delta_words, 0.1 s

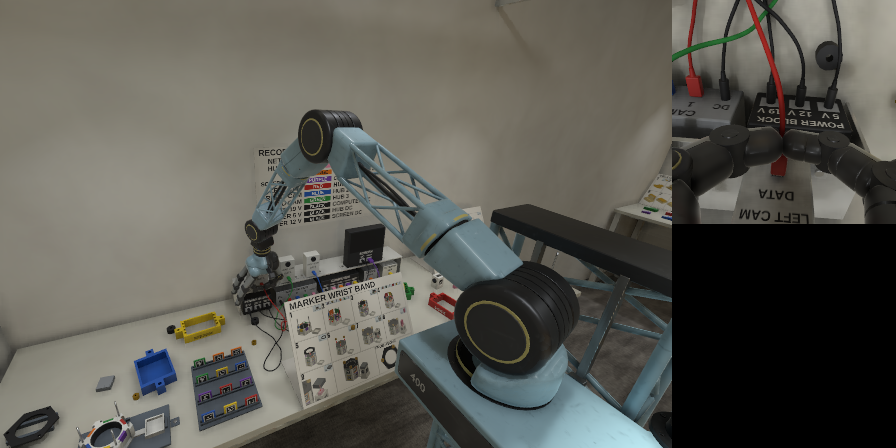R -242 711 1030, -5 98 17, -88 4 -48, 0, tips 0 -13 158, 30 102 173, 0 7 161, -30 101 173. Base. Camera 1636, 2 39 92, 100 -5 0

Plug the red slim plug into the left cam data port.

R left 3 up 2 away 6 tipaway 0t500512492i500497501m500480487r500499501 B500500500
